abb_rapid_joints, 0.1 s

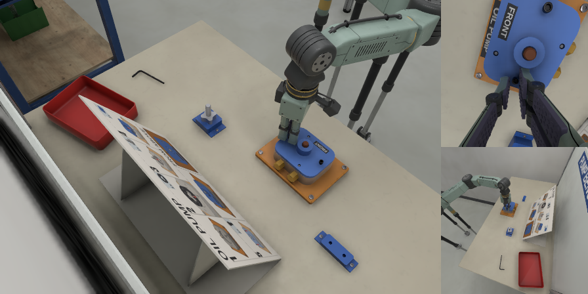R joints -69 100 81 79 -99 -101 55, 739 274 75, 0 0 -100, 92 39 0, 13. Torso joints 618. Base. Camera 1191 578 766, -36 -45 -82, -78 63 -1
MoveAbsJ [-68.6,100.3,80.6,79.2,-98.8,-101.1,54.7], vmax, fine, tool0;
g_MoveTo 13.0;
Set_torso [617.8];
Set_base [0.0,0.0,0.0];

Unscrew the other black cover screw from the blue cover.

MoveAbsJ [-68.5,99.4,79.6,79.1,-97.6,-102.0,83.4], vmax, fine, tool0;
